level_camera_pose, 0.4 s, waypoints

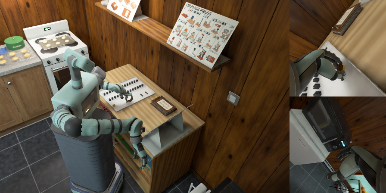R -3 993 628, -23 95 -18, 59 -1 -81, 55, tips 13 6 105, 18 73 105, 4 74 106. L -106 1348 1499, 0 100 0, -87 0 -49, 17, tips 13 -24 104, 20 -54 105, 6 -53 106. Base. Camera 1391, 2 65 76, 100 -3 0
R499748407477595482559499419055t500500500i500500500m500500500 L474837625500600500413500451017t500500500i500500500m500500500 B500500500

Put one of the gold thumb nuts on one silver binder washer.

R499748407477596482559499419055 L508826636500600501429501429002t502490498i499505499m500505498
